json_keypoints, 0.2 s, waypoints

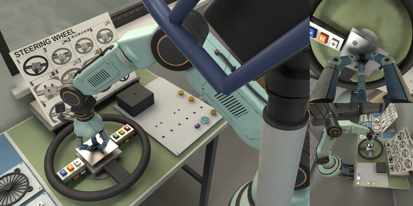R 493 198 83, 2 -1 -100, -6 -100 1, 19, tips 0 -15 145, 16 10 146, -16 10 146. Base. Camera -84 494 823, 51 -53 -68, -75 -66 -5
{"arm": {"points": [490.8, 200.1, 203.2, 494.6, 217.7, 83.0, 492.2, 179.0, 83.5], "thumb": [0.0, -14.7, 145.3], "index": [16.1, 9.9, 146.2], "middle": [-15.9, 9.6, 145.7]}, "base": [0.0, 0.0, 0.000]}

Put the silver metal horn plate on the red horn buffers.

{"arm": {"points": [490.8, 200.1, 202.3, 494.1, 210.2, 82.2, 492.7, 186.5, 82.5], "thumb": [0.0, -11.7, 144.3], "index": [-3.9, 5.6, 137.1], "middle": [4.0, 5.3, 135.7]}, "base": [0.0, -0.1, 0.000]}
